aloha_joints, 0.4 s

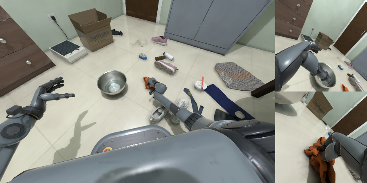R joints 15 23 -29 60 -14 -10 41, 656 -247 20, 37 -2 -93, 91 22 36, 0, tips 15 39 123, 24 50 125, 6 50 126, -13 47 121. L joints -40 46 21 130 -92 19 -144, 447 275 389, 55 -76 -35, -83 -55 -9, 96, tips 17 13 122, 29 -106 123, 6 -107 125, -18 -107 121. Torso joints 6. Camera 119 -14 748, 55 -11 -83, -20 -98 0
[-0.704, 0.800, 0.368, 2.269, -1.600, 0.338, -2.513, 1.00, 0.017, 0.013, 0.122, 0.029, -0.106, 0.123, 0.006, -0.107, 0.125, -0.018, -0.107, 0.121, 0.253, 0.396, -0.504, 1.053, -0.245, -0.177, 0.721, 0.00, 0.015, 0.039, 0.123, 0.024, 0.050, 0.125, 0.006, 0.050, 0.126, -0.013, 0.047, 0.121, 0.006]

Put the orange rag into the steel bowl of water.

[-0.700, 0.803, 0.365, 2.268, -1.603, 0.338, -2.510, 1.00, 0.017, 0.013, 0.122, 0.029, -0.106, 0.124, 0.006, -0.107, 0.125, -0.018, -0.107, 0.121, 0.170, 0.387, -0.484, 1.150, -0.301, -0.208, 0.735, 0.00, 0.021, 0.068, 0.110, 0.022, 0.031, 0.117, 0.006, 0.039, 0.120, -0.012, 0.048, 0.121, 0.006]
